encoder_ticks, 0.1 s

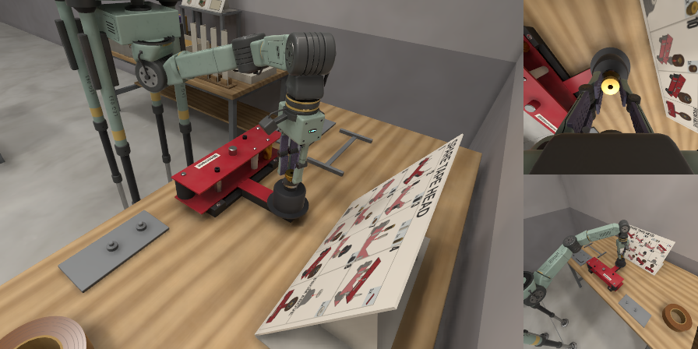R joints -28 108 84 57 77 104 74, 857 -23 135, 0 0 -100, 97 -26 0, 27. Torso joints 571. Base. Camera 1178 -444 522, -56 56 -61, 68 73 5
1730,3278,3009,2698,2929,3234,2884,27,571,0,0,2048

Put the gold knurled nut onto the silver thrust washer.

1728,3275,3010,2700,2930,3232,2884,16,571,0,0,2048
